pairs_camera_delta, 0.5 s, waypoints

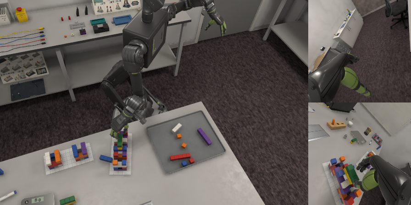R -184 174 1414, -6 60 80, -81 44 -39, 33, tips 15 23 124, 23 71 126, 6 71 125, -10 40 66, -21 40 60. L 409 -483 1748, -6 59 81, -90 -37 21, 96, tips 15 12 123, 21 -106 124, 4 -106 125, -13 -107 122, -28 -104 102. Base. Camera 1469, 6 -59 -81

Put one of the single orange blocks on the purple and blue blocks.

R: position x=+141 y=+12 z=+42 rotation rx=+1.1 ry=-5.6 rz=-7.9 grip=+1 thumb thumb_x=+0 thumb_y=+0 thumb_z=+0 index index_x=+0 index_y=+0 index_z=+0 middle middle_x=+0 middle_y=+0 middle_z=+0 ring ring_x=+0 ring_y=+0 ring_z=+0 little little_x=-1 little_y=+0 little_z=-1 | L: position x=+1 y=+0 z=+1 rotation rx=-0.1 ry=+0.0 rz=+0.0 | base forward=+0 left=+0 turn_left=+0.0
